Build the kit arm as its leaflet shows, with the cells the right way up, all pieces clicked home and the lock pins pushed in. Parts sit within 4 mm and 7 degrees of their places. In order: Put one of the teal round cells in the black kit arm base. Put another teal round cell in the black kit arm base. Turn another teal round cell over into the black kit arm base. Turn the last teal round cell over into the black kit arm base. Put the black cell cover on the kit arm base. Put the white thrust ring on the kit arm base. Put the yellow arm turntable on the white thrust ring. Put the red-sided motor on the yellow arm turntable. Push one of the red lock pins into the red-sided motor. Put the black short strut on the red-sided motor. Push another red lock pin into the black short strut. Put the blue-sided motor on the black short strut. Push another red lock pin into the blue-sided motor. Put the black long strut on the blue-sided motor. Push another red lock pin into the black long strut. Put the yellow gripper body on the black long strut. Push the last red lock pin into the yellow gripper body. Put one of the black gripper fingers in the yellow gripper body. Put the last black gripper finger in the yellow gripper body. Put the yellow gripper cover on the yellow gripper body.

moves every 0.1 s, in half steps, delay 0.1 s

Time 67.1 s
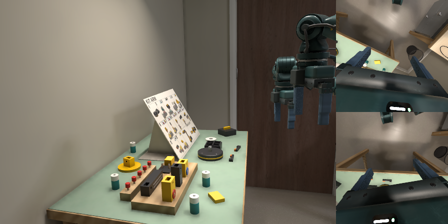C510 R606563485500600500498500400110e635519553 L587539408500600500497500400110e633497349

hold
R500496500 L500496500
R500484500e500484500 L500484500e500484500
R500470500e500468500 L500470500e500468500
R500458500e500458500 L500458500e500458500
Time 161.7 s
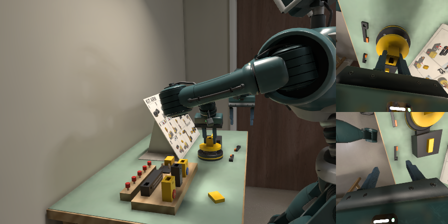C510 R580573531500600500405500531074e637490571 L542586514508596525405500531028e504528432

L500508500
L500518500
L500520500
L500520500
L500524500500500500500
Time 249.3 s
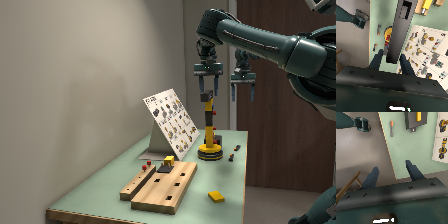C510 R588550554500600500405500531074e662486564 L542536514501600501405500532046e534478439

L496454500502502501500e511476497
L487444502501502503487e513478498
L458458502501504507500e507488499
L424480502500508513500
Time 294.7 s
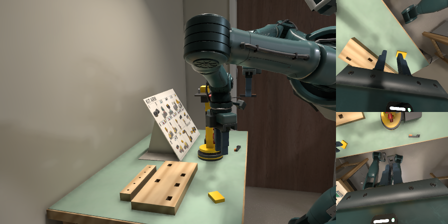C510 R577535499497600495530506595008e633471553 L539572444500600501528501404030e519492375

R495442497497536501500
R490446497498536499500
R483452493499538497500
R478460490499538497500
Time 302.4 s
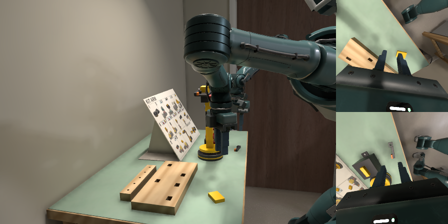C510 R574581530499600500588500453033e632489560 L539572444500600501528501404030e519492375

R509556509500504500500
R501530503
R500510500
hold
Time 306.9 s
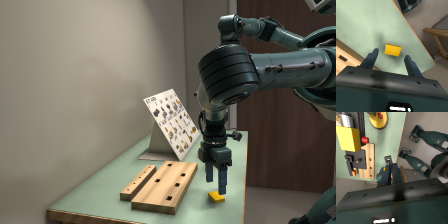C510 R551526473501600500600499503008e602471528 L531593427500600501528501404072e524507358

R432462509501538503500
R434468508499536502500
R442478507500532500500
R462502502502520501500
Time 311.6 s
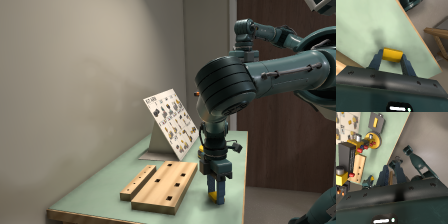C510 R576527509499600499593501536020e633478556 L531602426499600500528501404047e524512360

R520508518
hold
R500500500501500498500
hold
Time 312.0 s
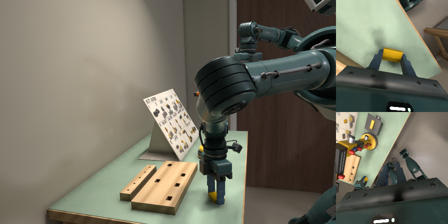C510 R580528513499600500591501542020e639479559 L531602426499600500528501404047e524512360

L500496500
L500484500
L501468503
L501452510500508500500
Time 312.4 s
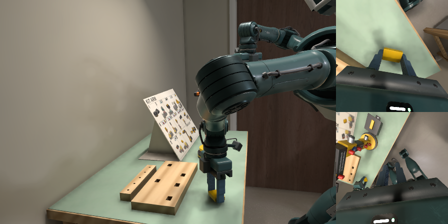C510 R580528513500600500591500542020e639479559 L531599426499600500528501404047e524511359

L505442516500520500500
L509440525502530501500
L510442528502534501500
L511444531502536501500
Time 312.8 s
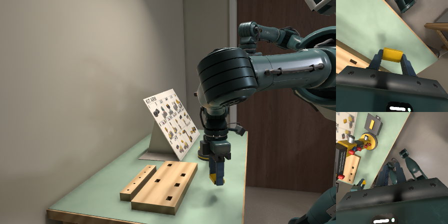C510 R580528513500600500591500542020e639479559 L532587431499600502512502401047e524508359

L512444532502536501500
L511444531502536501500e490472522
L511442531502536501500
L511442531502538501500
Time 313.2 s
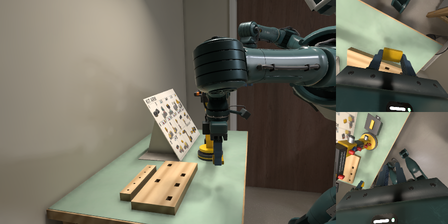C510 R580528513500600500591500542020e639479559 L535574437498600503485503401047e522503363

L511444531500538500500
L511442531500536500500
L511444531502536501500
L511444531502536501500
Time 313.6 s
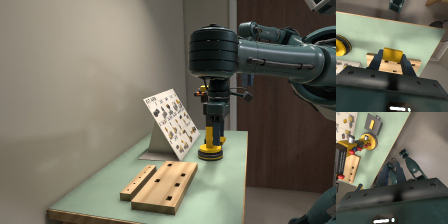C510 R580528513500600500591500542020e639479559 L537561444499600504458503410047e520498368

L511442531502536501500
L511442531502536501500e498466529
L512444532502536501500
L512444532502536501500
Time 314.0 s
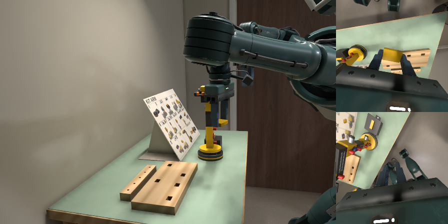C510 R580528513500600500591500542020e639479559 L539549451499600506434504425047e519492374

L511444531502538501500
L511442531502538501500
L511442531502536501500
L511442531502536501500
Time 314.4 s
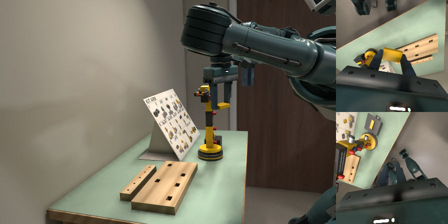C510 R580528513500600500591500542020e639479559 L542536457500600507416504446047e519486381

L511444531502536501500
L511444531502536501500e505472532
L509446530500536500500
L504450531500536500500
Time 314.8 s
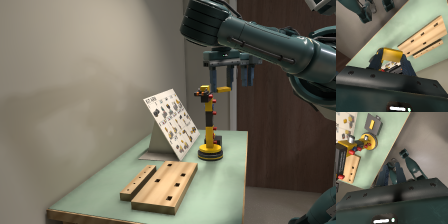C510 R580528513500600500591500542020e639479559 L544524464502600508404504472047e519481388

L494460533499536502500
L484470534498536504500
L476480537496536503500
L465488540495536504500
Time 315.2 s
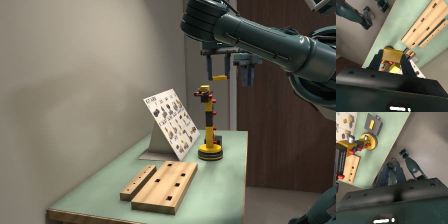C510 R580528513500600500591500542020e639479559 L542516471502600506400502499047e520478396

L457496538495536504500
L456504535495534504500e503502536
L461512531495528504500
L475522521497518505500
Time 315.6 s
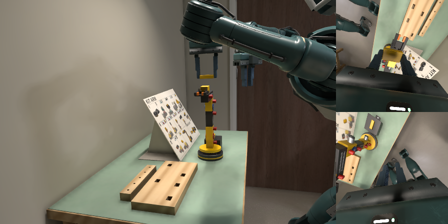C510 R580528513500600500591500542020e639479559 L533515479501600501403501525047e520478405

L488532509499508502500
L496524503
L499508502500500500500
hold
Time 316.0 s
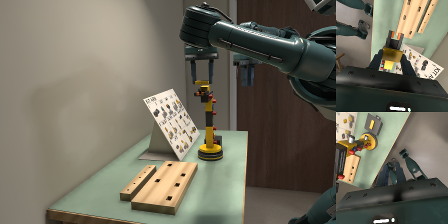C510 R580528513500600500591500542020e639479559 L531520481500600500405500531047e520481408

hold
L500504500
L500510500502500501500
L500516500
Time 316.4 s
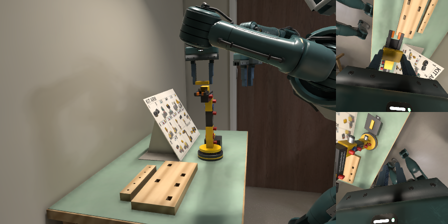C510 R580528513500600500591500542020e639479559 L531521482500600500405500531047e520481409

L500516500
L500514500
L500512500
L500510500
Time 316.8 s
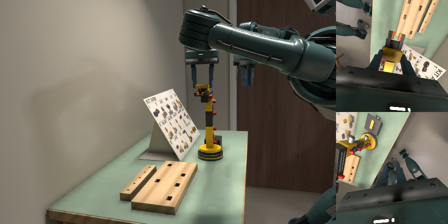C510 R580528513500600500591500542020e639479559 L531524482499600501405499531047e519482408

L500506500
hold
hold
L500508500
L498514499
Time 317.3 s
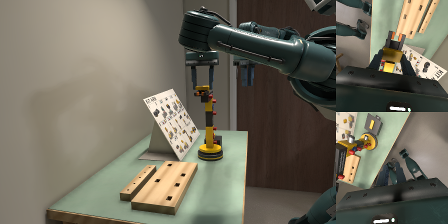C510 R580528513500600500591500542020e639479559 L531525482499600501405499531047e519483408

L498516499
L500520500
L500524500
L499524502
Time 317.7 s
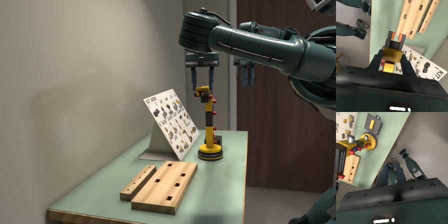C510 R580528512500600500591500542020e639479559 L531526481499600501405499531047e519484408

hold
hold
L501516503
L501508503
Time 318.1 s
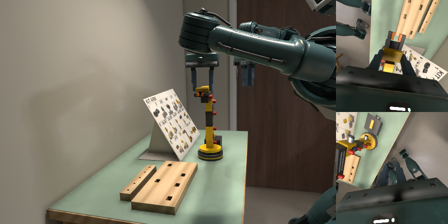C510 R581528512500600500591500542020e639479559 L531526481499600502405499531047e518484407

L499502502
L500496500
L500496500
hold
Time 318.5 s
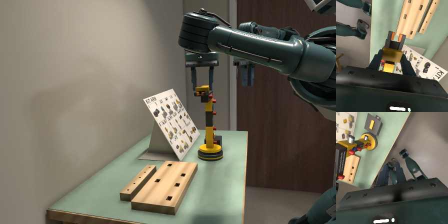C510 R580528513500600500591500542020e639479559 L531526482500600501405499531047e519484408

hold
L500498500499500502519
hold
hold
L500500500
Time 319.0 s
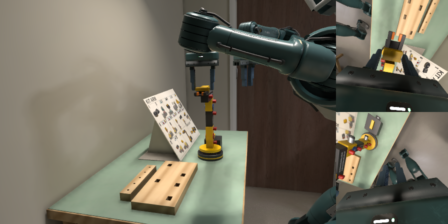C510 R580528513500600500591500542020e639479559 L531525482499600501405499531061e519484408

Le502494496
hold
hold
hold
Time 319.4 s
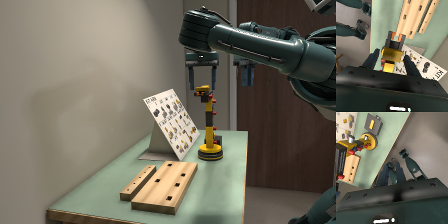C510 R580528513500600500591500542020e639479559 L531525482499600501405499531066e519483408

L500488500
L499472497
L496458486503500499500
L493454471507500499514
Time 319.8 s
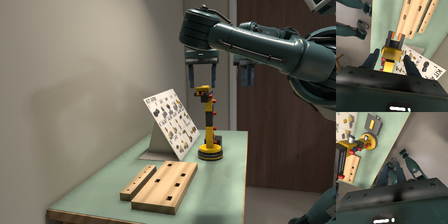C510 R580528513500600500591500542020e639479559 L531523481499600500405499531066e519482408

L484464441510500499500
L477476417512500499500e494506401
L471486402512500499500e499516388
L472494401e505522394
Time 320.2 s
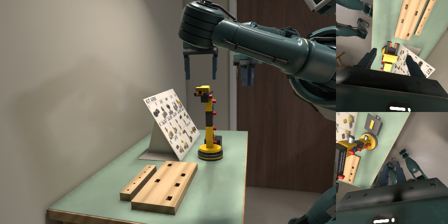C510 R580528513500600500591500542020e639479559 L528515470499600507405497531080e519481394

L472502401e512524406
L473506406497500501500
L479508421
L485506444496500500500
